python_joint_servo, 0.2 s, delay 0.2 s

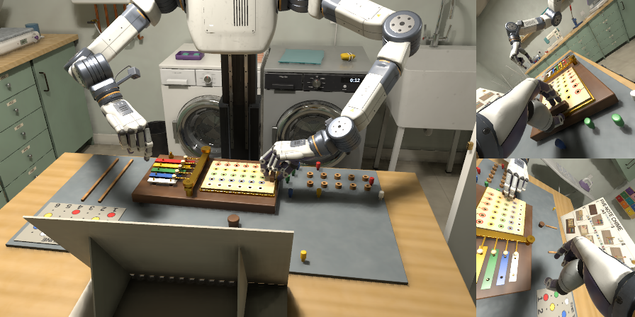R joints 39 41 -38 98 70 -71 -24, 559 -181 1022, 0 1 -100, 54 84 0, 30, tips 15 16 124, 15 77 125, 6 44 74, -10 40 66, -22 39 59. L joints 70 52 -112 86 -16 42 64, 456 158 916, -2 -40 -92, 2 92 -40, 24, tips 15 -27 124, 24 -67 125, 6 -67 125, -10 -41 64, -22 -39 58. Torso joints 841. Base. Camera 1418 181 1490, -87 -11 -48, -12 99 -2
right.servo_j([0.681, 0.721, -0.663, 1.702, 1.219, -1.231, -0.415])
right.gripper.move(0.030)
right.move_thumb(0.015, 0.016, 0.124)
right.move_index(0.015, 0.077, 0.125)
right.move_middle(0.006, 0.044, 0.074)
right.move_ring(-0.010, 0.040, 0.066)
right.move_little(-0.022, 0.039, 0.059)
left.servo_j([1.214, 0.904, -1.962, 1.505, -0.274, 0.731, 1.119])
left.gripper.move(0.024)
left.move_thumb(0.015, -0.027, 0.124)
left.move_index(0.024, -0.067, 0.125)
left.move_middle(0.006, -0.067, 0.125)
left.move_ring(-0.010, -0.041, 0.064)
left.move_little(-0.022, -0.039, 0.058)
torso.move(0.841)
base.move(0.000, 0.000, 0.000)

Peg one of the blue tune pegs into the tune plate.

right.move_thumb(0.016, 0.016, 0.124)
right.move_index(0.015, 0.078, 0.125)
right.move_middle(0.006, 0.043, 0.073)
right.move_little(-0.021, 0.039, 0.059)
left.servo_j([1.243, 0.921, -1.970, 1.538, -0.284, 0.724, 1.145])
left.gripper.move(0.025)
left.move_ring(-0.010, -0.040, 0.066)
left.move_little(-0.022, -0.039, 0.059)
